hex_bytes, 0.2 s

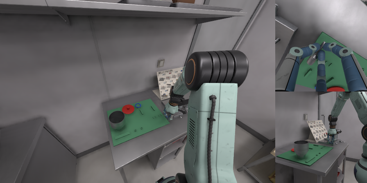R 246 600 461, 0 100 0, -90 0 -43, 8, tips 0 -11 148, 10 7 147, -10 7 147. Base. Camera 665, 0 60 80, 100 0 0

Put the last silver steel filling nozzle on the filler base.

8D672D7D27FB7F6856FFF800800800800800800800800800800800800
